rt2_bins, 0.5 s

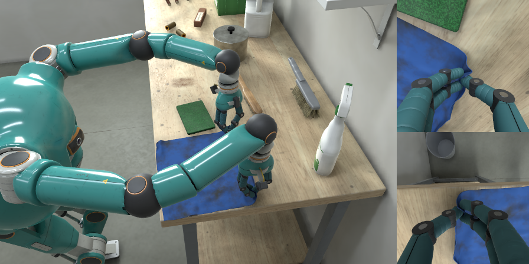R 657 -268 944, -1 0 -100, -100 -2 1, 0, tips 0 -8 146, 12 3 148, -12 1 147. L 647 -26 944, 4 -14 -99, 90 44 -2, 0, tips 0 5 143, 12 -7 145, -12 -7 145. Camera 456 -804 1743, 8 70 -71, 99 -14 -3

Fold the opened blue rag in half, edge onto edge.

0 98 131 152 129 109 128 254 128 126 129 128 129 129 128 129 129 101 122 151 138 110 107 255 128 128 128 128 128 129 128 127 129
